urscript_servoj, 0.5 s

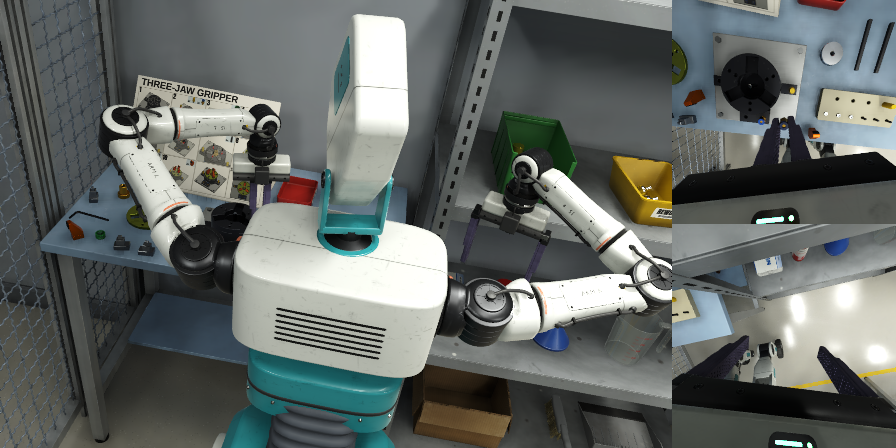R joints 107 72 -83 121 -73 107 -109, 349 -320 182, 0 0 -100, -34 -94 0, 128. L joints 119 48 -113 105 -72 84 -112, 447 235 124, 0 0 -100, 28 -96 0, 15. Torso joints 345. Base. Camera -704 -26 969, 81 5 -58, 15 -98 12
servoj([1.8734, 1.2617, -1.4464, 2.1054, -1.2673, 1.8759, -1.9015]) # right
rq_move(0) # right
servoj([2.0692, 0.8413, -1.9779, 1.8338, -1.2631, 1.4623, -1.9464]) # left
rq_move(225) # left
set_torso([0.345])
set_base([0.000, 0.000, 0.0000])

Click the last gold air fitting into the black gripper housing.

servoj([1.8725, 1.2609, -1.4475, 2.1040, -1.2695, 1.8757, -1.9027]) # right
servoj([2.1395, 1.1131, -2.0460, 1.9036, -1.3305, 1.5378, -2.1282]) # left
rq_move(255) # left
set_base([0.000, 0.000, -0.0002])
